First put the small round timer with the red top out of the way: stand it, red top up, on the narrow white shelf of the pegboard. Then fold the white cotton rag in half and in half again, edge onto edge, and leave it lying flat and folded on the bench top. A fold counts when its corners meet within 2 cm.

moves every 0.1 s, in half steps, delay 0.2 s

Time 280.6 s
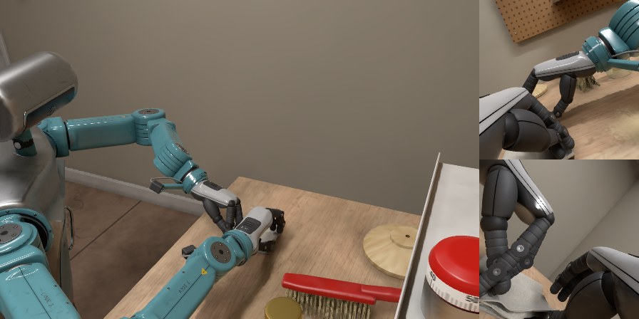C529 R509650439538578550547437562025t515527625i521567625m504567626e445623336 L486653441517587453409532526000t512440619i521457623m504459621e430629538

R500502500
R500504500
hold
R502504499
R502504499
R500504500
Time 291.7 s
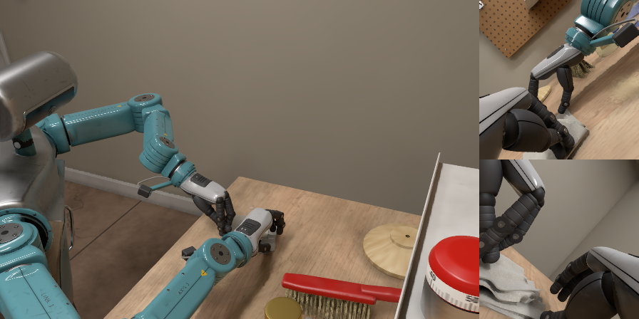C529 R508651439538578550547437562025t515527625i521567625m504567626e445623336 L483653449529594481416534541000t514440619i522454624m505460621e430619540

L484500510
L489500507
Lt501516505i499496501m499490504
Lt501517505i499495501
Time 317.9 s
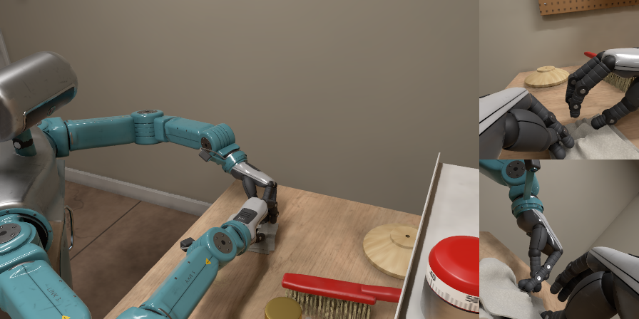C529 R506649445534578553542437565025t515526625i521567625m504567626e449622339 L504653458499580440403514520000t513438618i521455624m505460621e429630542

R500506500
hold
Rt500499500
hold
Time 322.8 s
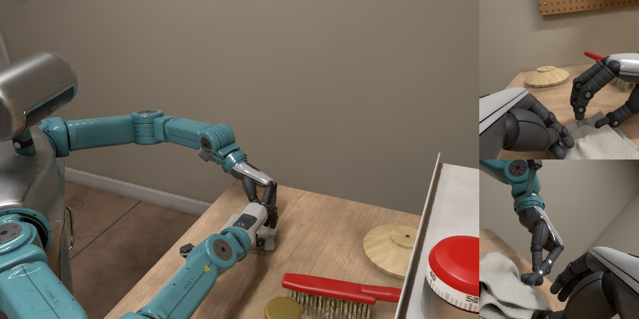C529 R505651443534578553542437565025t516527625i521567625m504567626e447623338 L504653458499580440403514520000t513437618i521456623m505460621e429631542

R502502491
R502502491
R502502493
Rt498496501
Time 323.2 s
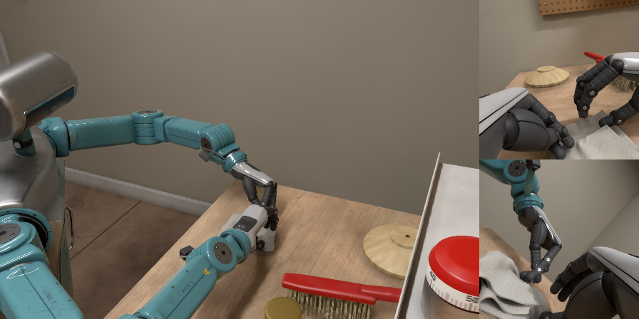C529 R506651441534578553542437565026t516526624i521567625m504567626e446622337 L504653458499580440403514520000t513437618i521456623m505460621e429631542

hold
hold
Rt498496501
hold
hold
Rt497496501
hold
hold
hold
Rt498496500
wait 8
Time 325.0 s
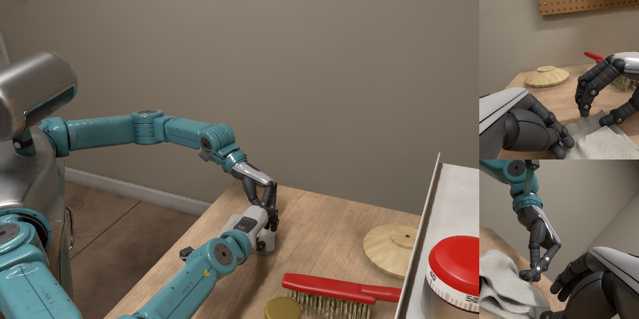C529 R506651441534578553542437565025t515527624i521567625m504567626e445622337 L504653458499580440403514520000t513437618i521456623m505460621e429631542

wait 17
Rt497496500
hold
hold
Rt498496500
hold
hold
hold
Rt499497501
hold
hold
hold
hold
hold
hold
hold
Rt499497501
hold
Rt500497501
hold
hold
hold
hold
Rt499496500
hold
L500498500
L500494500
L499486498
L499476498
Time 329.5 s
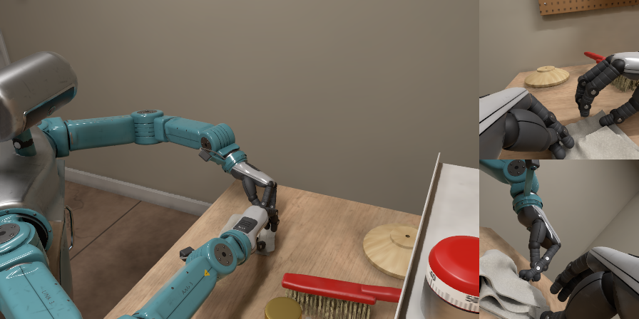C529 R506651441534578553542437565025t515527624i521567625m504567626e445622337 L504653458499580440403514520000t513437618i521456623m505460621e429630542

L496472499502502499500
Rt500497501 L491476496505502495500
L485482489508500490500
L477486481508500490500
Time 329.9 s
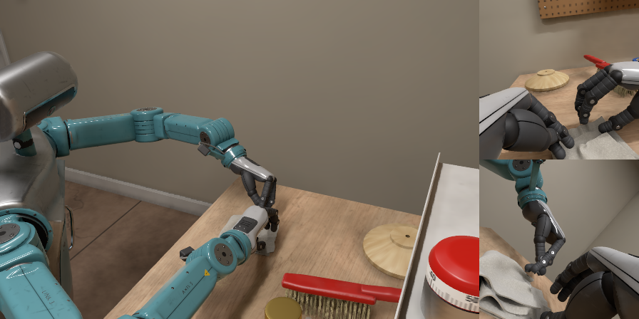C529 R506651441534578553542437565025t515527624i521567625m504567626e445622337 L503649458498580440403514521000t513437618i521456623m505460621e429628542

L469490477508502490500t503517507i500496502m499491504
L464492472509502487500t503519507i500494502m500490504
L461494471509500487500
L463494470510500489500t502518506e501484498
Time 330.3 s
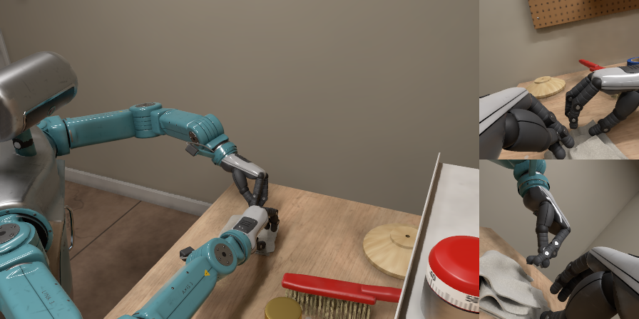C529 R506651441534578553542437565025t515527625i521567625m504567626e445622337 L499646455504583445405520522000t513438618i522454624m504459622e428625543

L468498471508502490500t502510504i499504499m500494503
L471502468508502492500t502505502i498506497m500495502
L473506468507502494500t503503501i498507496m500496502
Rt500496500 L478508471505502495500t503504502i498507497m500495503
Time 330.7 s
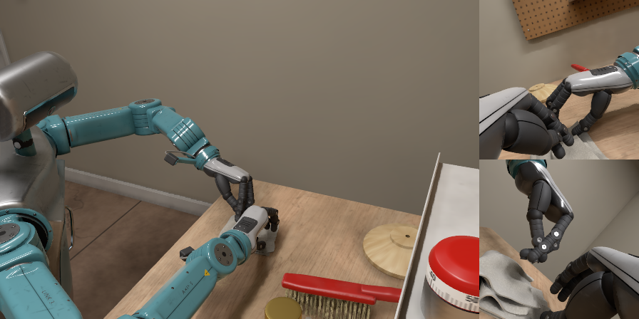C529 R506651441534578553542437565025t515527625i521567625m504567626e445622337 L491645449512586450407527524000t514439617i522453625m505459621e429623543

L481510476505500495500t504495497i498511494m500498501
L485508481503500495500t504493496i498512494m500499501
L491504488503500495500t504497498i498509495m500498501
L497504495t504495497i498509495
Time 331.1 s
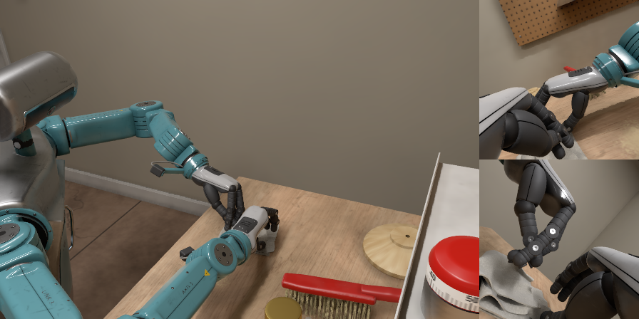C529 R506651441534578553542437565025t515527624i521567625m504567626e445622337 L486646443515587454408530526000t514438617i521455623m505459620e430624540

R500502500 Li497508496
Lt503492495i497510495m500501500
Rt500497501 Lt504491494i498513493
Lt504493496i498511494m500499501
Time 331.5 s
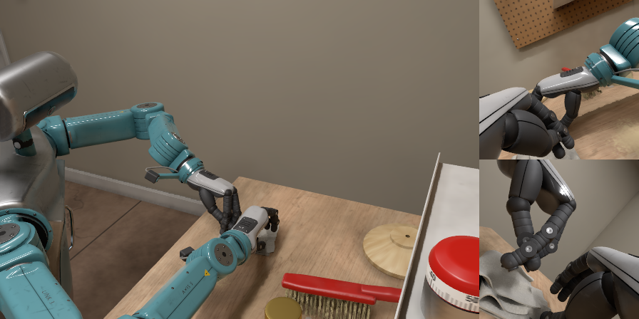C529 R506651441534578553542437565025t515527624i521567625m504567626e445622337 L485647441517588455409532526000t514438616i521457622m505459620e431624538

Lt504496498i499509495m500498501
Lt504495497
Lt504493496i498510494m500499500
Lt505490494i499512493m500501500
L502506499t505488493i498513493
L501516498t505489493
L501522498t505494497i499508496m500498501
L503524497t504499500i499505497m500497502
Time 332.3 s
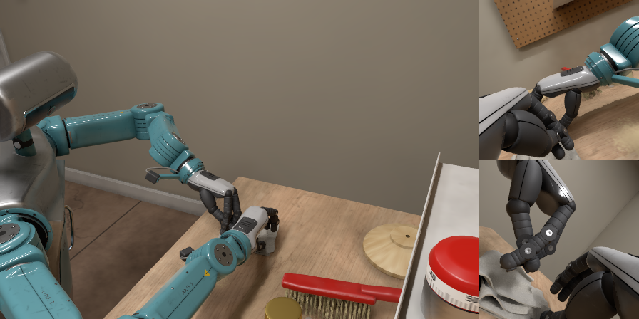C529 R506651441534578553542437565025t515527624i521567625m504567626e445622337 L485648441517588455409532526000t513437616i521458622m505459620e431624538

L505522497t504498500i499506497
L505518497t505494497i499510495m500499501
L504514499t505483491i496519490m501506498
L502510499
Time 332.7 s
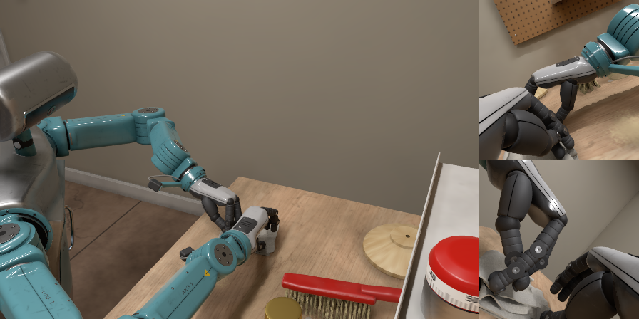C529 R506651441534578553542437565025t515527624i521567625m504567626e445622337 L486652440517588455409532526000t514437616i522457622m505459620e431628538

Rt499496500 L502508499i497521488
L500508500t507482489
L500506500i496522487
hold
Rt500496501
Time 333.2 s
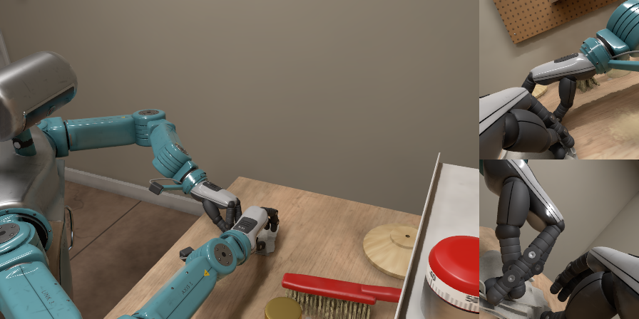C529 R506651441534578553542437565025t515527624i521567625m504567626e445622337 L486654440518587455409532527000t512437618i521455624m505460620e431629537

Lt507482489
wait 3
R502502499
R505502497
R507502496
R507502496t500496501
R507502494
